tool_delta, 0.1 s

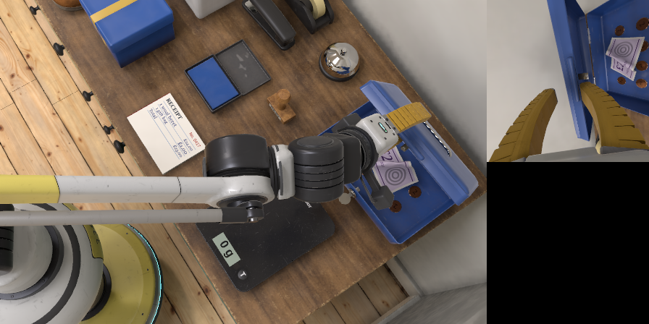R 286 822 330, 68 56 47, -46 83 -32, 40. Camera 1022, 2 95 30, 100 -2 0

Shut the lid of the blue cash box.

R500522499490500500515
